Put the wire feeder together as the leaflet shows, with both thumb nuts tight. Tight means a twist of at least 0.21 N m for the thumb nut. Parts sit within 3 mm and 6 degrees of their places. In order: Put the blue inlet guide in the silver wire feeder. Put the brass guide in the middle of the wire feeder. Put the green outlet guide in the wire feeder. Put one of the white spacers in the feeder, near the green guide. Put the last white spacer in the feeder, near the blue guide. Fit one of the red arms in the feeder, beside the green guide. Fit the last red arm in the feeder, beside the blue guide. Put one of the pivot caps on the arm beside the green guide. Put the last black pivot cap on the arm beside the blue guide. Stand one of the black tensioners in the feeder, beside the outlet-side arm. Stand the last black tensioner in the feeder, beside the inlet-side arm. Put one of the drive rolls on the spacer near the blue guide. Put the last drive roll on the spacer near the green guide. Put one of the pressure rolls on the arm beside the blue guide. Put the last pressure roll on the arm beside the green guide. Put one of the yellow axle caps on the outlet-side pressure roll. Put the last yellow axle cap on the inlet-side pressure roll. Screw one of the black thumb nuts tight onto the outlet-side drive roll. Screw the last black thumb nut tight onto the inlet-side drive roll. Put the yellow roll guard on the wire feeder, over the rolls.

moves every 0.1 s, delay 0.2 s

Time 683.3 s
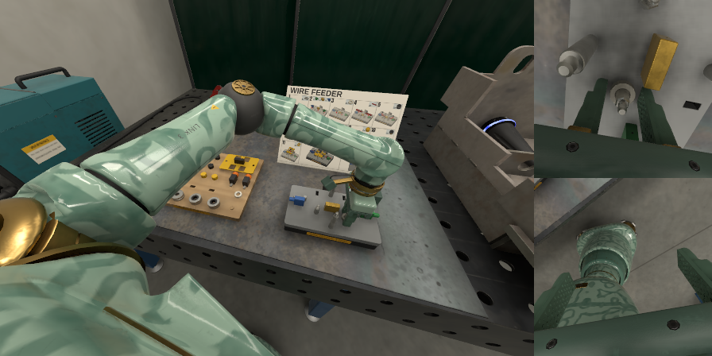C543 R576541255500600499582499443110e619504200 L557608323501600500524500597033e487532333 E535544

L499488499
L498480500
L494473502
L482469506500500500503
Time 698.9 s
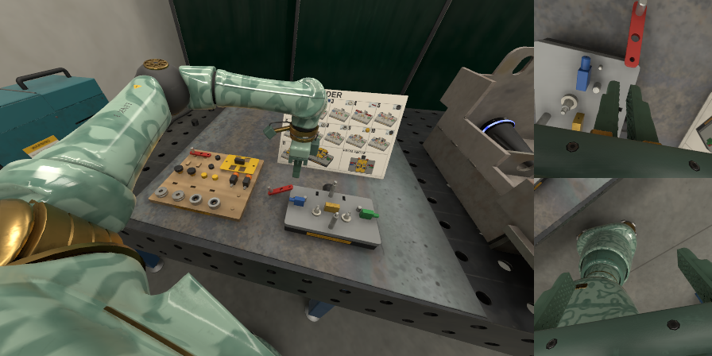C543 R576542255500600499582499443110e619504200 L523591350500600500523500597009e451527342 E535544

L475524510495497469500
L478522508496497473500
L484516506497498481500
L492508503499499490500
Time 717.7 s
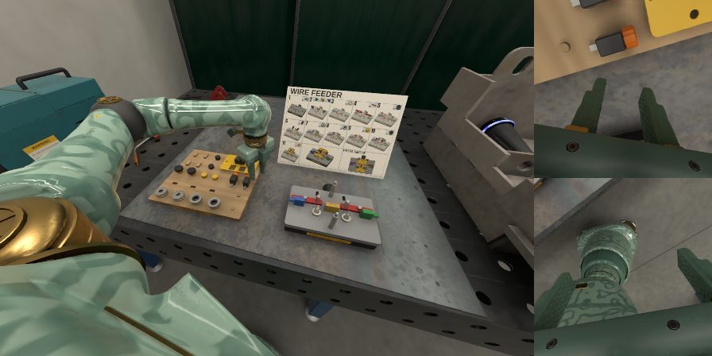C543 R576542255500600499582499443110e619504200 L490603363501600500572499570036e424541338 E535544

L451506526500518500500
L452506526501518500500
L452506526501518501500
L453506525500517501500
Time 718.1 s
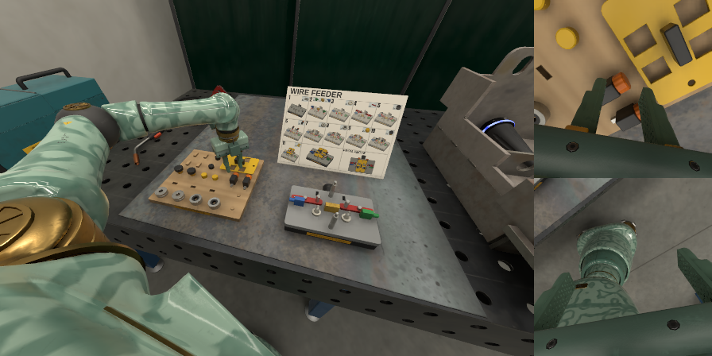C543 R576541255500600499582499443110e619504200 L468606375501600499588500547036e411542333 E535544

L457507523500516500500
L467507518501512500500
L479505512501508500500
L490502505
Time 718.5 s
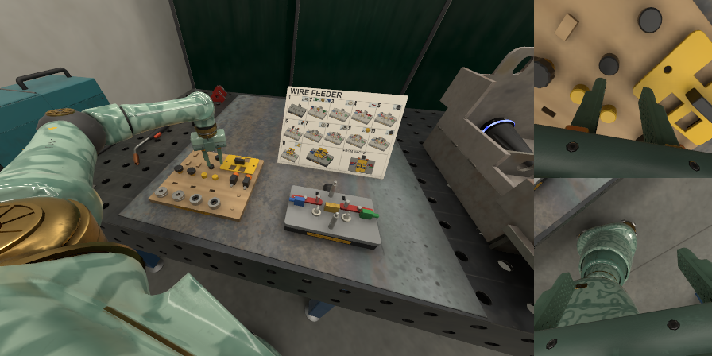C543 R576541255500600499582499443110e619504200 L449609386500600499597500524036e405543329 E535544

L497501501
hold
hold
hold
L500499499500501500500
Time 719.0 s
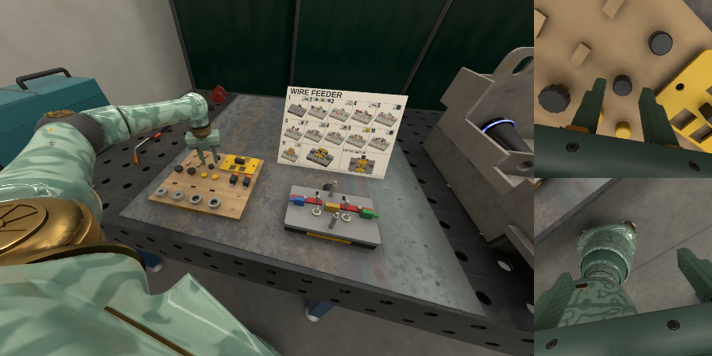C543 R576541255500600499582499443110e619504200 L445610389500600500598500520036e405544329 E535544

L500502499
L500507499
L500510499
L500510499
L500508499
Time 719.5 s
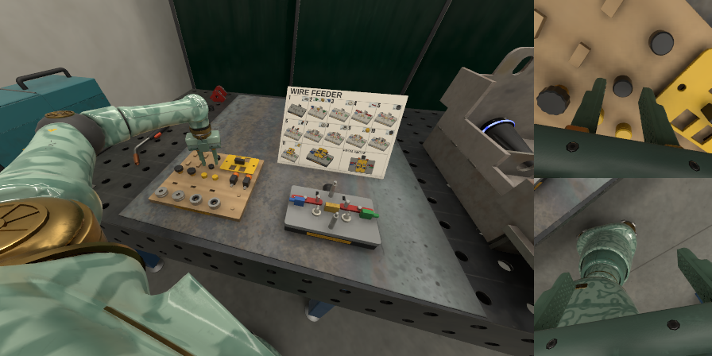C543 R576542255500600499582499443110e619504200 L445612388500600500598500519036e405544329 E535544

hold
hold
L500500500501500500476
hold
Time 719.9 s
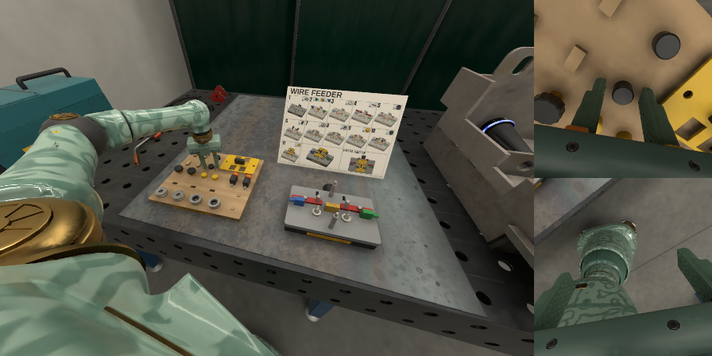C543 R576542255500600499582499443110e619504200 L445615388500600500598500519036e405545329 E535544

hold
hold
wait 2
L500492499
L501485499
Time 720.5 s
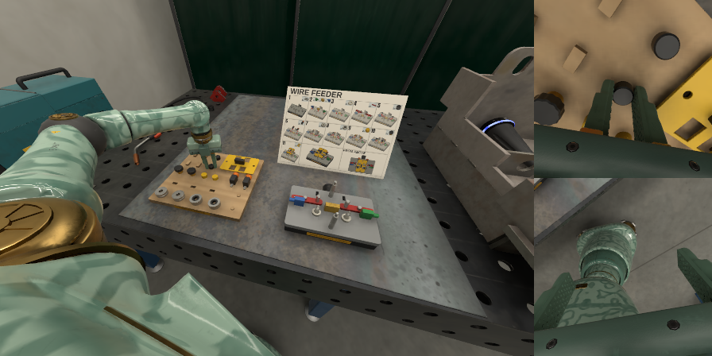C543 R576542255500600499582499443110e619504200 L445615388500600501598500519021e405545329 E535544

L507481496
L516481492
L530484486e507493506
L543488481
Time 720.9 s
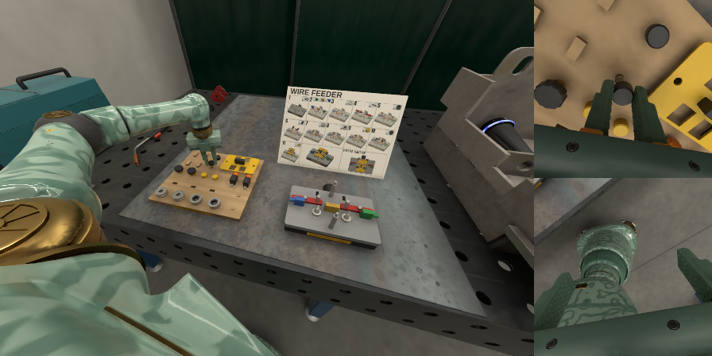C543 R576541255500600499582499443110e619504200 L446610387500600501598500519021e404544328 E535544

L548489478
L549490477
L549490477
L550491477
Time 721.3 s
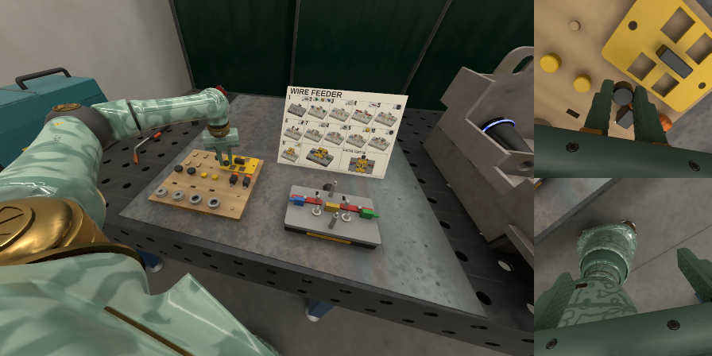C543 R576541255500600499582499443110e619504200 L463604380500600501598500519021e408542331 E535544

L550491477
L549490478
L549490477
L549490477e538492511
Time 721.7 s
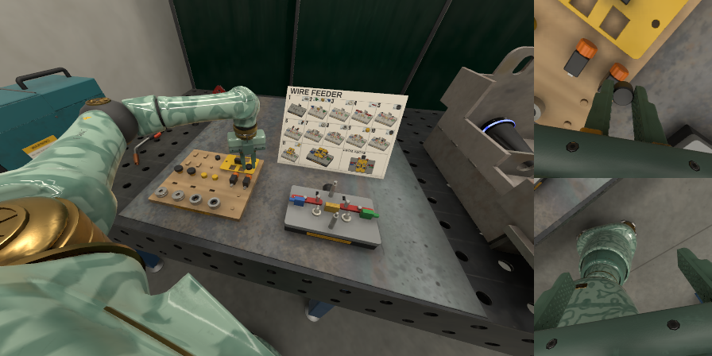C543 R576541255501600499582499443110e619504200 L488599368500600501598500519021e420541337 E535544

L549490477e539490509
L549490477
L549490478
L549490477
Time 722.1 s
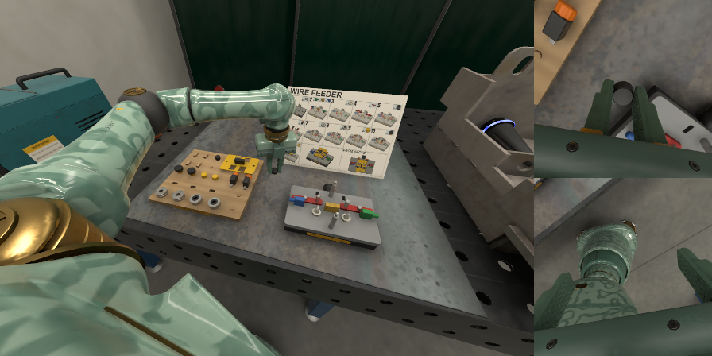C543 R576541255501600499582499443110e619504200 L507596359500600501598500519021e436538342 E535544

L548490477
L548489477
L549490477
L549492478
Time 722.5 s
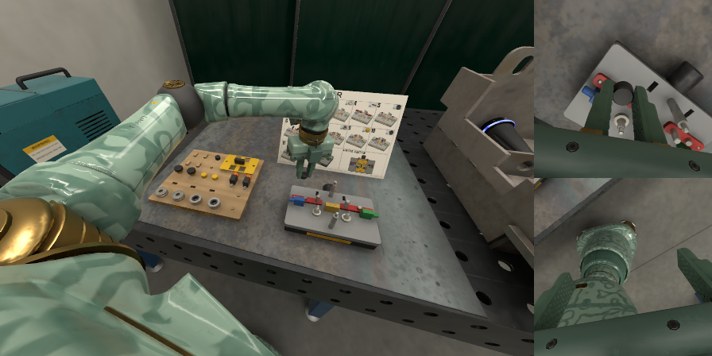C543 R576541255501600499582499443110e619504200 L531591348500600500598500519021e456535343 E535544

L548500478500499499500
L547510478
L544518480
L539520482
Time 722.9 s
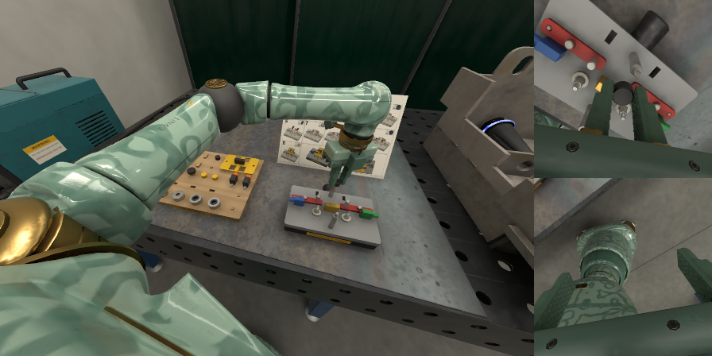C543 R576541255501600499582499443110e619504200 L552590338499600500598501520021e477533338 E535544

L528518487
L517514492
L508508497
L502503499
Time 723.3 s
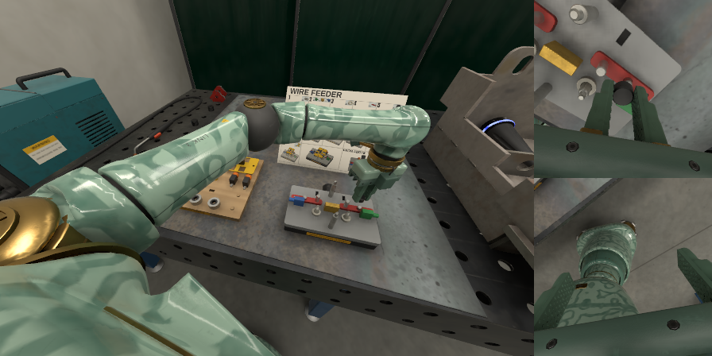C543 R576541255500600499582499443110e618504200 L567598331500600500598500520021e494539329 E535544

hold
hold
L499506499
L499511498
L500511499
